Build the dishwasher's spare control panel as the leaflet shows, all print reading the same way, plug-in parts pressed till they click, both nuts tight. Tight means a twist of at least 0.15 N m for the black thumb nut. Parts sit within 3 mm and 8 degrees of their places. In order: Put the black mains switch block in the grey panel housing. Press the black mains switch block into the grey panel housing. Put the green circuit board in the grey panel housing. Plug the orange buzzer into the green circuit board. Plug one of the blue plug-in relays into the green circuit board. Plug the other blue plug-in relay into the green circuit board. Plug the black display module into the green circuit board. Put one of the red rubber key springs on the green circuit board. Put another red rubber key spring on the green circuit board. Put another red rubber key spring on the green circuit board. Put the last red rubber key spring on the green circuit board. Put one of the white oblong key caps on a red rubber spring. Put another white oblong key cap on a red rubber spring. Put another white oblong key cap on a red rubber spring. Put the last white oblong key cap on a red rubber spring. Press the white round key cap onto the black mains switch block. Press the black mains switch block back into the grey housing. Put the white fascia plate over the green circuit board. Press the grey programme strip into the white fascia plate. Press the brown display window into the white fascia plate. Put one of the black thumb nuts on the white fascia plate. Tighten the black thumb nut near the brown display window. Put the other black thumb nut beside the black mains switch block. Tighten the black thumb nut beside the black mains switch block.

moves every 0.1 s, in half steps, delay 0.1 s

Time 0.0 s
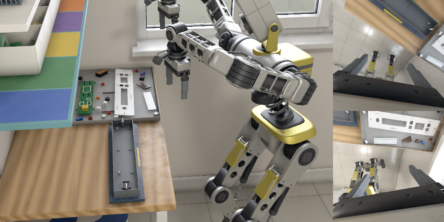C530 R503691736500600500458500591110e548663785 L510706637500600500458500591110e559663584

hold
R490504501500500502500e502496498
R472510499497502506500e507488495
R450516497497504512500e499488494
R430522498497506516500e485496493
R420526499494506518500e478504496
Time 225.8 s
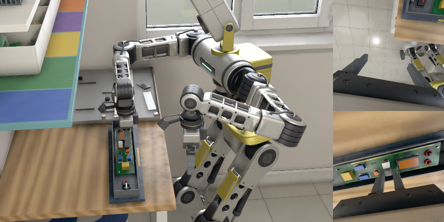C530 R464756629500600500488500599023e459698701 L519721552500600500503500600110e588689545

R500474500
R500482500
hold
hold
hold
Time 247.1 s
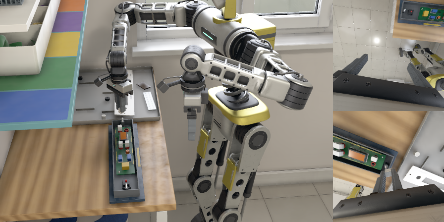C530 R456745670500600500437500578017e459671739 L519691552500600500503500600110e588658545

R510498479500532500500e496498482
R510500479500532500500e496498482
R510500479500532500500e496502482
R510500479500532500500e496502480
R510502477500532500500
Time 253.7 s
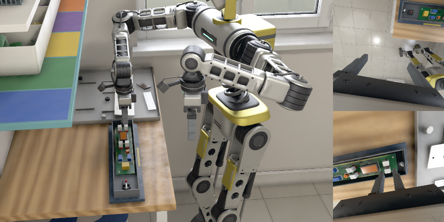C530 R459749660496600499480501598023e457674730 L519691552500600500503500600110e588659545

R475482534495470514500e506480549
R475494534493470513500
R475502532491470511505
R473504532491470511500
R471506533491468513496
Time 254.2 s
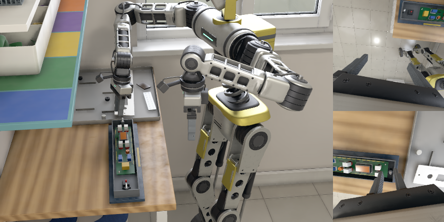C530 R453747668487599490455503589028e459671741 L519691552500600500503500600110e588659545

R469506535491470513500
R471504535491470511500
R473502534489470511500
R473502534489470511500
R475502534491470513500
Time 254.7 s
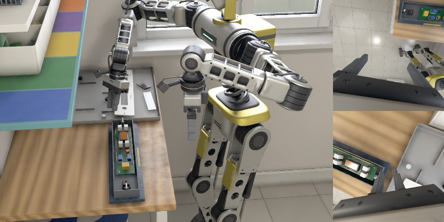C530 R444748678481595474429505570024e467671759 L519691552500600500503500600110e588659545

R475500534491470513504
R477500532491468511500
R477504532491468511497e525492532
R475522530489470511500
R473540530489472509500
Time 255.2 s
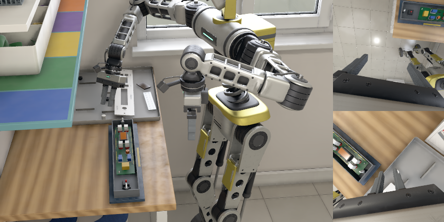C530 R438750687480589460412501547025e474670769 L519691552500600500503500600110e588658545

R482548520493482505500
R489542507
R498526500
R500508500
hold
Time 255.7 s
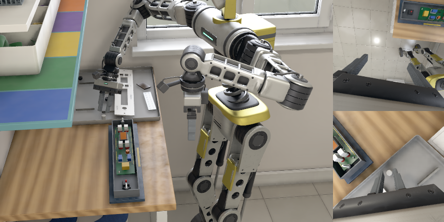C530 R435758689481588456408500539025e474673768 L519691552500600500503500600110e588659545

hold
R500500500
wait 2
R500506500
R500512500
R500518498
R500522498
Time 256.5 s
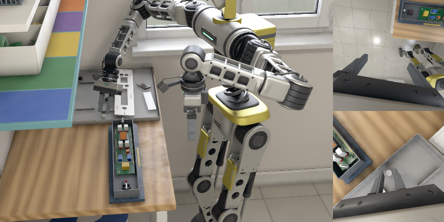C530 R435760689481588456408500539025e474673768 L519691552500600500503500600110e588659545

R500522500
R502516500
R502508500
hold
hold
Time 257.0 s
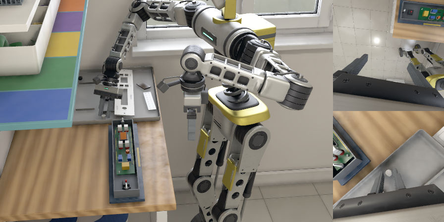C530 R435764689481588456408500539025e473675767 L519691552500600500503500600110e588659545

R500500500498500500475
hold
hold
hold
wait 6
R500482500
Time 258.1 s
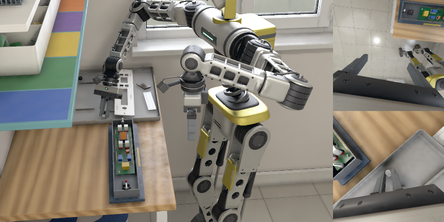C530 R435764689481587455408500539016e473675767 L519691552500600500503500600110e588659545

R502460498
R505442484502500500500
R509432469
R512438451e485480485
R518454435e475486470
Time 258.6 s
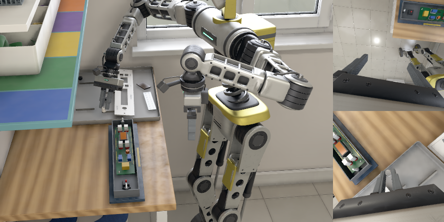C530 R437751684481588456408500540016e474672769 L519691552500600500503500600110e588659545

R521476424e466496455
R524492416e461506440
R528498414e462510432
R528498414e466510433
R526496414e468510427
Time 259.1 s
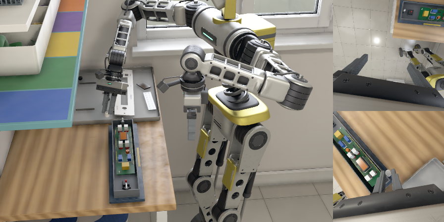C530 R443746663481588456408500540016e465671755 L519691552500600500503500600110e588659545

R524496414
R522498414
R524500412
R526498414
R526498414e491506417
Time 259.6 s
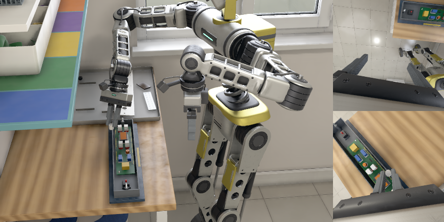C530 R449746639481588456408500540016e458675734 L519691552500600500503500600110e588659545

R524496416e497504417
R524498416e503506418
R526500416e507510418
R526502414e514510417
R524500414e520510417
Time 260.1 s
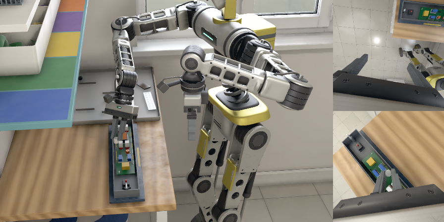C530 R456746616481588456408500540016e458677711 L520692552501600500503500600110e588659545

R522500414e526510418
R524502414e530510418
R526500414e535508419
R524498416e541508421
R522498418e549508424
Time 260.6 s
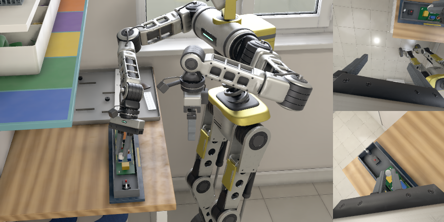C530 R463746592481588456408500540016e465680688 L519691552500600500503500600110e588659545

R519506421498500500500e555512429
R516512431
R510526457
R503536484
R498528498
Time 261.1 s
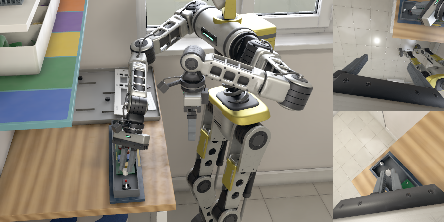C530 R467751575481588455408500540016e480685670 L520691552500600500503500600110e588659545

hold
hold
hold
R500500502
hold
hold
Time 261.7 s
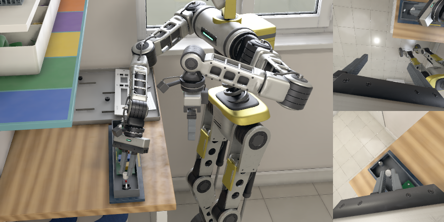C530 R467752575481587455408500540016e481685670 L519691552500600500503500600110e588659545

hold
R500502500
R500506502
R500510502
R500510502
R502508500
hold
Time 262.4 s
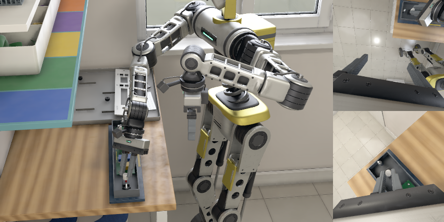C530 R467754576481587455408500540016e481686670 L519691552500600500503500600110e588659545

R500502500
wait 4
R500502500
hold
R500504500
R500506500
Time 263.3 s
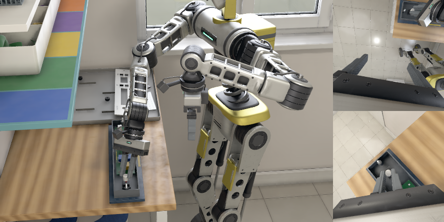C530 R467755576481587455408500540016e481687670 L519691552500600500503500600110e588659545

hold
R500504500
hold
R500504500
R502504500
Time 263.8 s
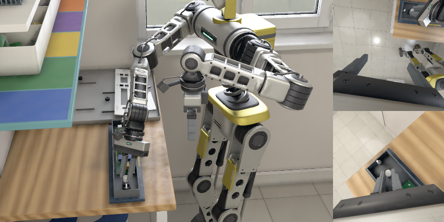C530 R467756576481587455408500540016e482688670 L519691552500600500503500600110e588659545

R502504500
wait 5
R500504500
R500506500
R500508500
R500512500500500500500
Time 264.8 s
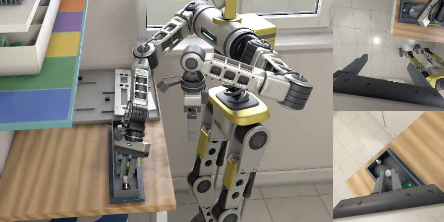C530 R467756576481587455408500540016e482688669 L520691552500600500503500600110e588659545

R500516500
R500518500
R500518500
hold
hold
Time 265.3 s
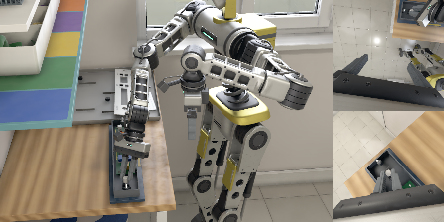C530 R467757576480587454408500539016e482688669 L520691552500600500503500600110e588659545

hold
hold
R500512502
R500506502
R500504502
R500500502
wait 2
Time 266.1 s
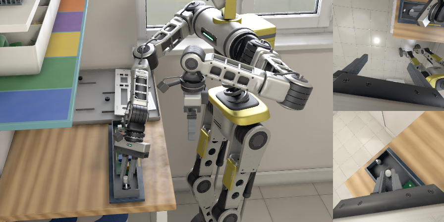C530 R467757576481587455408500539016e482688670 L519691552500600500503500600110e588659545

hold
R500500500500500500509
hold
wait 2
R502498500500500500509
R502496500
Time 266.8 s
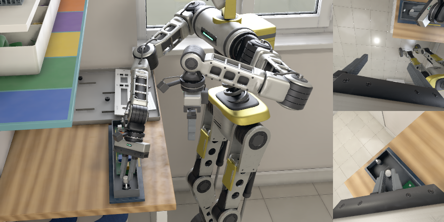C530 R467757576481587455408500539017e482688670 L519691552500600500503500600110e588659545

R500494500
R500496500
hold
R500498500
hold
